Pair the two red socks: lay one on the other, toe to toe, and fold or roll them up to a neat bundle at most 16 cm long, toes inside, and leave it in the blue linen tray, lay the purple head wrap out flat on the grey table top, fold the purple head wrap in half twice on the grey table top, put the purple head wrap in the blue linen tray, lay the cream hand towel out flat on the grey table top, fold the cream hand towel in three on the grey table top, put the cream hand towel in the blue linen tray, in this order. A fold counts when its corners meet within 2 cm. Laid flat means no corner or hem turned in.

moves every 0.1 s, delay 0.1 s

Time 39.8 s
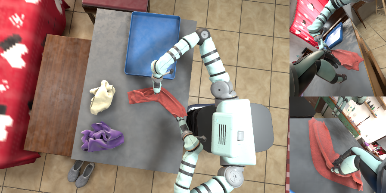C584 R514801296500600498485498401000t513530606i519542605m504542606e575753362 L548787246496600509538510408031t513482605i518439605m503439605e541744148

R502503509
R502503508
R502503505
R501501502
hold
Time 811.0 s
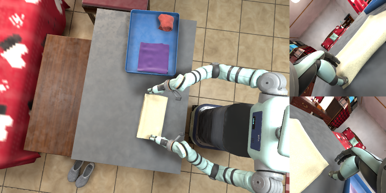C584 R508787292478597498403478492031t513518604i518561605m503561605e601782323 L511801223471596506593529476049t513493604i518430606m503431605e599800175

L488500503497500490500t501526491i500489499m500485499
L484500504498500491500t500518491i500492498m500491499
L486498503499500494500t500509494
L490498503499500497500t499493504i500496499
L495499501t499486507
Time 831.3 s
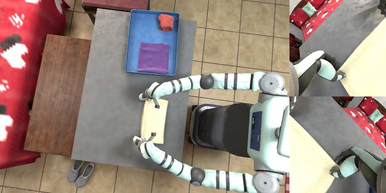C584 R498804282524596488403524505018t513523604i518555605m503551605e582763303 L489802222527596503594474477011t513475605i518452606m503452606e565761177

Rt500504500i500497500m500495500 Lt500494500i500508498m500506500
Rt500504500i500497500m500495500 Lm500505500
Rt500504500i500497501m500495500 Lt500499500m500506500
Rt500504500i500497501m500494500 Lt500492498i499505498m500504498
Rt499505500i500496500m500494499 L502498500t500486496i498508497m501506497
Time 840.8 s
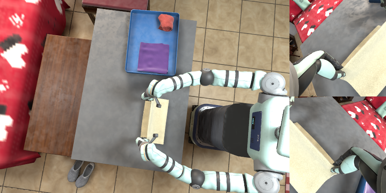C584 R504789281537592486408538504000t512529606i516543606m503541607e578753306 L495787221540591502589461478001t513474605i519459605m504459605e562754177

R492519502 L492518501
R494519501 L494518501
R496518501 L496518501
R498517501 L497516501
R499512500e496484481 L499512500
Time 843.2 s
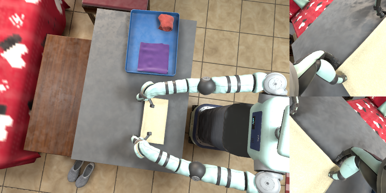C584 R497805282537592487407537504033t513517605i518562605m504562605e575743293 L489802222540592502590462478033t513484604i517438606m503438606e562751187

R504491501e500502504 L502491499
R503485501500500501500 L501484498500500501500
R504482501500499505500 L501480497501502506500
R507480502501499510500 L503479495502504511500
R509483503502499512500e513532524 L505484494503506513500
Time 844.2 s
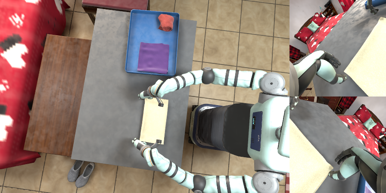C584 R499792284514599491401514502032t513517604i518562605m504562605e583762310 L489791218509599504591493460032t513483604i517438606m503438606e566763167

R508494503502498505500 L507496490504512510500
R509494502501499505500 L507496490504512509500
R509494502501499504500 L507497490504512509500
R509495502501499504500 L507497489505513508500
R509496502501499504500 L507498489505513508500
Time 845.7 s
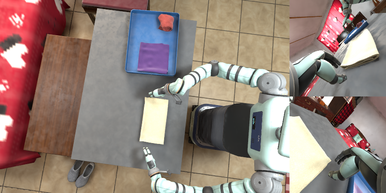C584 R512787287487599498401486493032t513517604i518562605m504562605e597776325 L500794204480588544537548420032t513483604i517438606m503438606e585780147

R506499501500499502500 L505504498504506502500
L503502499
R502498500
R502498500 L502498500500500500500
hold
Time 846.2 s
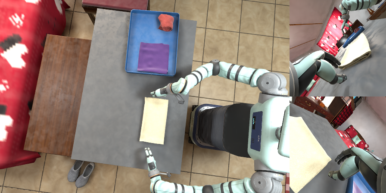C584 R514787287484599499402484492032t513517604i518562605m504562605e600778326 L501796203481585549530553421032t513483604i517438606m503438606e586782148

L501498500
hold
hold
R500499501
hold
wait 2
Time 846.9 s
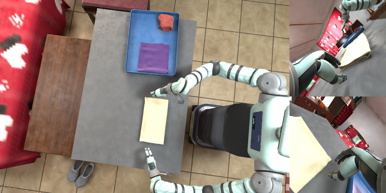C584 R513787288484599499402484492032t513517604i518562605m504562605e600778326 L501796203481585550530553421032t513483604i517438606m503438606e586782148

R506499498t500494500i500505500m500505500 L502495503498497499500t500505500i500495500m500495500
R510501495500500499500t500489500i500511500m500511500 L504490505495494498500t500511500i500490500m500490500
R514502492t500484500i500516500m500516500 L506486506493491498500t500516500i500485500m500485500
R515502490500500498500t500485500i500514500m500514500 L506485508492488497500t500515500i500485500m500486500
R514503491i500509500 L507487510492487496500
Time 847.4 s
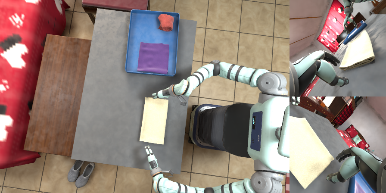C584 R518788285485599499401485492057t513505605i518574605m504574605e601780326 L503792205479589540540545420055t513494605i518427606m503427606e587781145

R512503493500500498500 L509491510493487496500
R509502494 L510495509493487496500
R507502495500500499500 L510497508494486495500t500501500
R506501496500500498500 L510497507495486495500
R505500497 L511498507496486495500
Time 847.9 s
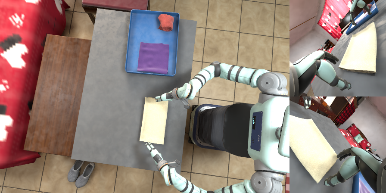C584 R523791281488599499401488492070t513498605i518581605m504580605e603782325 L507790209479595522564530429069t513502604i518419606m503420606e587779141

R504500497 L512499507496485495500
R504501497500499499500 L513499507496485495500
R505501497 L514498508496486495500e496506512
R505501497500500499500 L514498508496486495500
R504502497500500498500 L514499509496486494500
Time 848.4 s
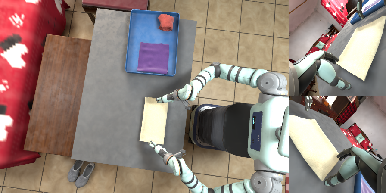C584 R525792280490600499401490491070t513498605i518581605m504580605e603783324 L513790212484598509583519448070t513502604i518419606m503420606e587781145

R504503496500500498500 L515500510496487493500
R506509495501500497500 L514505513496490491500
R506514494501500496500 L512510516496494491500
R505517495500500496500 L508517512497497493500
R504518496 L504520507
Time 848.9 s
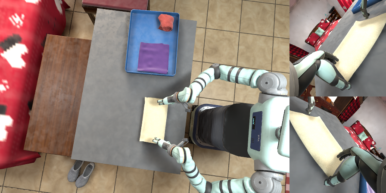C584 R528798277496600500400496491070t513498605i518581605m504580605e603785322 L520795218497600500593503464070t513502604i518419606m503420606e583782153

R502515498 L503516503500500499500
R501510499 L502510500
R502504500 L501505500
L501501500
hold
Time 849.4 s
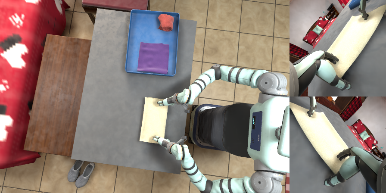C584 R528804276497600499400497491071t513498605i518581605m504580605e606787322 L521802219499600499593501464070t513502604i518419606m503420606e585785155

R500499500 Lm500499499
Rm499500501 Li500500499
hold
Rm499501501
hold
Rm500501500 Lm500500501
R501499500
L501499500i500501501
hold
R501500500
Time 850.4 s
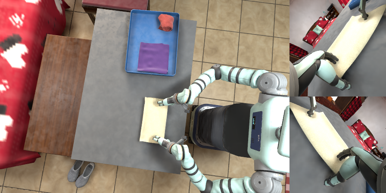C584 R528804276497600499400497491071t513498605i518581605m503581606e606787322 L521802219499600500593501464070t513502604i518419605m503419605e585785155

Rm500501499 L501500500
R501499500
hold
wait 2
R502499500 L502499500
R504500500i500499500 L504499500
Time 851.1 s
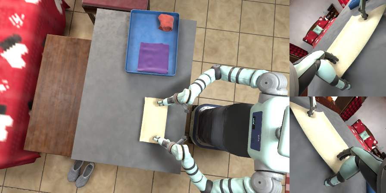C584 R528804276497600499400497491071t513498605i518581605m503581605e606787322 L521802219499600500593501464070t513502604i518419606m503419605e585785155

R506500499500501499500m500500501 L506499499i500501500
R508499499 L508499499
R509500499m500499501 L509500498500500499500
R509500499 L510500498m501501500
R509500499m500498500 L510499499499500499500i501501500
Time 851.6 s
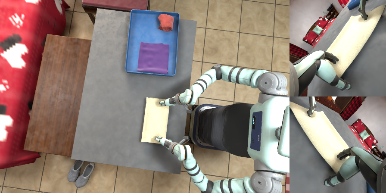C584 R532805276498600499400498492072t513498605i518581605m503583605e608789322 L525802219499600500593501464071t513502604i518419605m503418605e587786154

R509500499m500497500 L509499499
R507500500 L507500499
R505500500i501498501m500497500 L505500499
R504499500 L504499499i500501500m500502500
L502499500
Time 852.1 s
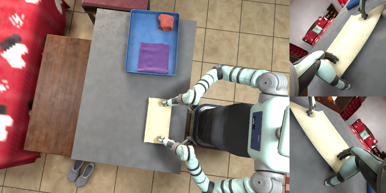C584 R535805276498600499400498492071t513498605i518581605m503582605e610790322 L528802218500600499593500464071t513502604i518419605m504419605e588787152

R501500500m500497501 Lm499502500
Ri500499500 Li499501500
Li499501500
R503499500 L503500499
R506500500 L505500499
R510500499501500499500m500497500 L508499498
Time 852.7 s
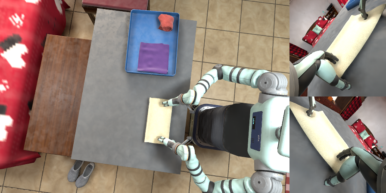C584 R536805276498600499400498492070t513498605i518580606m503581606e610790323 L529802218500600499593500464070t513502604i518419605m503419605e588787152

R513499498 L512499498
R515500498i500500499 L513500498
R515500498 L514500498501500499500
R515500499m500498500 L515499498
R516500498 L515499498
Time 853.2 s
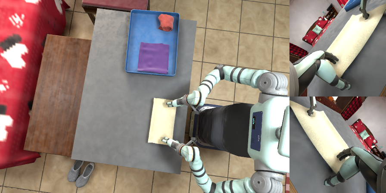C584 R543805275498600500400498492070t513498605i518580605m504580605e614792323 L535802217500600500593500464070t513502604i517419605m503419605e591789150

R516500498i500500501 L515500498i500502501
R515500498 L515500498
R515500498m500498500 L516500498m501502501
R515500498 L516499498
R515500498 L516500498500500500500
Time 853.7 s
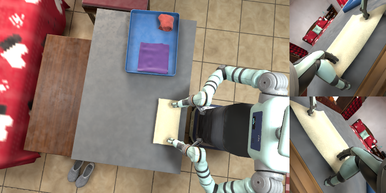C584 R551805274498600500400498492071t513498605i518581605m504580605e618795323 L543802216500600500593500464070t513502604i518420606m503419605e596791148

R516500498500500500500 L516501498500500501500
R516501498500500503500 L515501498501500504500i500501500
R514503498499500508500 L514502498502500507500
R513503498499500510500i499499500 L513502498504500509500m500502500
R512502499499500510500 L513502498504500510500
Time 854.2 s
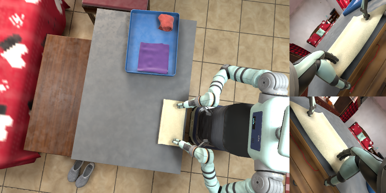C584 R558806273489599499401489492071t513498605i518581606m504580605e626798325 L550803215491600503593509465070t513502604i518420606m504419606e602793145

R511502499499500511500m500499500 L512502498504500510500
R512502499499500511500 L511502498504500510500
R512502499499499511500 L512502498504500511500i501500500
R512502498499499511500 L512502499504500511500m499501500
R512503498499500511500i501500500 L512502499504500510500i500499500
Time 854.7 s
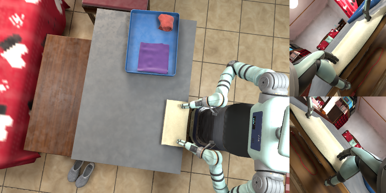C584 R563806272469595497405469492070t513498605i517580605m504580605e637798331 L556804214471595510589530466069t513502604i518420606m504420606e615795137

R511504499499500511500 L511503498504500510500
R511504499499500511500 L511503498504500510500m500500499
R510504499499500510500 L511504499504500510500
R508503498499500509500m499500500 L509503499503500508500
R506503499499500506500 L506502499502501506500m500499500
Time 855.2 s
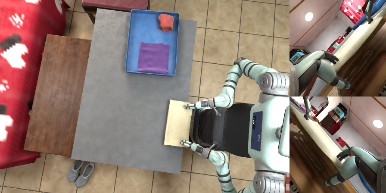C584 R568808271450587496414450493070t513498605i518580605m504580605e648798336 L561806214454587517582549469070t513502604i518419606m503420605e627795132

R504502500500500503500 L504501500
R502500500m501500500 L502500500501500501500
Rm501500500 L501500500
hold
hold
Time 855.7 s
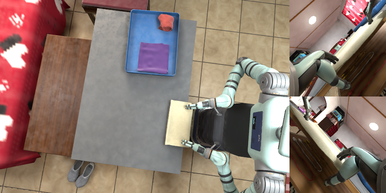C584 R569809271447584496416446493071t513498605i518581605m504581605e651797337 L562807214451585518579553470070t513502604i518419606m503419605e630794130

hold
R502499499 L501499500i500501500
R503500499499500501500 L503500500m501501501
R503501499i499499500 L504500500
R504500499 L504500500499500501500
R503499499 L504500500
R502499499i500499500m500499501
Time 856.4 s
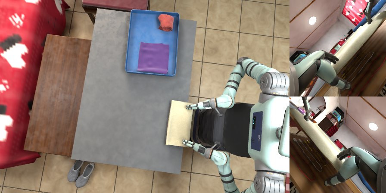C584 R570809271446584495416446494071t513498605i517581605m504581605e653797337 L564807214450585518579553469071t513502604i518419605m504419606e632794130

Li500502500
Rm500498501
Rm500498500
R500499500500500502500 L500499499501500501500
R500499500499499504500 L500499499502500503500m500502500
R499498500499499506500 L499498500502500505500
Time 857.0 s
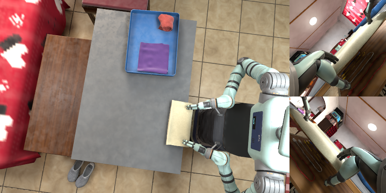C584 R570809270444583494418444494070t513498605i517581605m503581606e653797337 L564807214449584519578555470070t513502604i518420605m504419606e632794130

R498497500500500509500 L498497501503500508500m499501499
R498496500499500510500 L497496501504499510500
R497496500499500511500m500501500 L496496501505499510500i500499500
R496496500499500511500 L496496502505500510500m500499500
R495496499499500511500e499499501 L496497502504501510500e503501502
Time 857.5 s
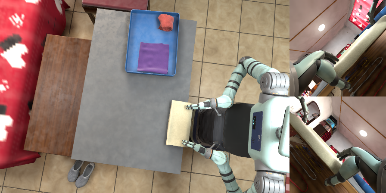C584 R568807270430571493429430494070t513498605i517580605m503580606e656797338 L562805214436573524569568475069t513502604i518420605m503420605e636795130

R494497499499500511500 L495497502503500510500
R494498499499500510500 L495497502503500510500
R495498499499500509500 L496498502503500508500
R496497500500500506500 L498498502503500506500
R497497500500500503500
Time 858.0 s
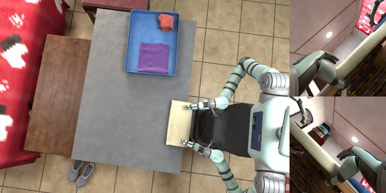C584 R564806270418557492443418496070t513498605i517580605m503581606e655797337 L559804215425559528556580479070t513502604i518420605m503420605e639796132

L500498501
R501499500500500501500 L500498500500500501500
hold
L501499500
hold
R500500500 L500499500
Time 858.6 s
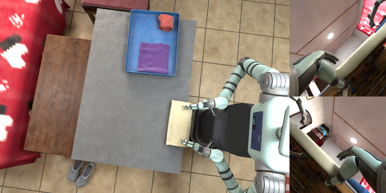C584 R563805270417555492445417496070t513498605i517580605m503581606e655797337 L558804216423557528554582480070t513502604i518420605m503420605e639797133

R498501501 L498501501
R496502502 L496502501
R496503502 L496502501
R498502501500500499500 L497502501
L499500500
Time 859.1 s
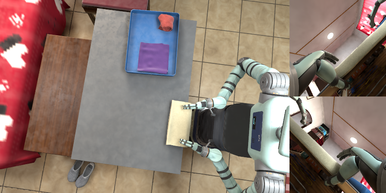C584 R561807270417556492444417496070t513498605i517580605m503581606e654797337 L556805216423557528554582480070t513502604i518420605m503420605e638797134

R501499500
hold
hold
R501497500t500505500i500495500m500496500 L501497500t500495500i500505500m500505500
R501494500t500510500i500489500m500490500 L501495500t500489500i500511500m500511500e496498497
R501493499t500512500i500488500m500489500 L501494499t500488500i500512500m500512500
